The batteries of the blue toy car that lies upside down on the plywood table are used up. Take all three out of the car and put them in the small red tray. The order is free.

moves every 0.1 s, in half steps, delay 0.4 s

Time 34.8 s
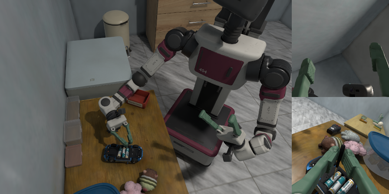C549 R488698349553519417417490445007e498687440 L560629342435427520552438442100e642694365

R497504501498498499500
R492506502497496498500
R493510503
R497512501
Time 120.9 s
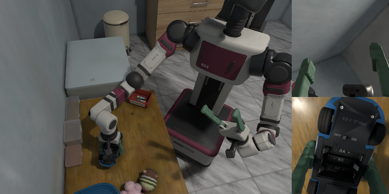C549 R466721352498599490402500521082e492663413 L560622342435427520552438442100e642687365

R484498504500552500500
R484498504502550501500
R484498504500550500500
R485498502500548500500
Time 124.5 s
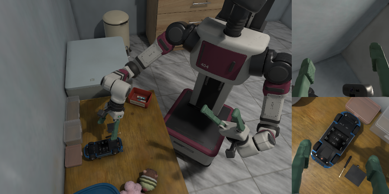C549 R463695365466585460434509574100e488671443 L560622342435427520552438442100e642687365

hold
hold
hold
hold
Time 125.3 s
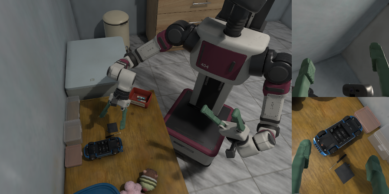C549 R467691371467579447415500553100e486668457 L560622342435427520552438442100e642687365

hold
hold
hold
hold
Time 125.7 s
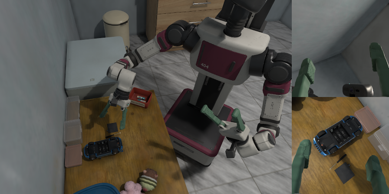C549 R467691371467579447415500553100e486668457 L560622342435427520552438442100e642687365

hold
hold
hold
hold
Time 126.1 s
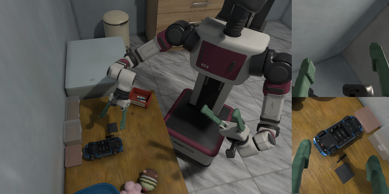C549 R467691371467579447415500553100e486668457 L560622342435427520552438442100e642687365

done
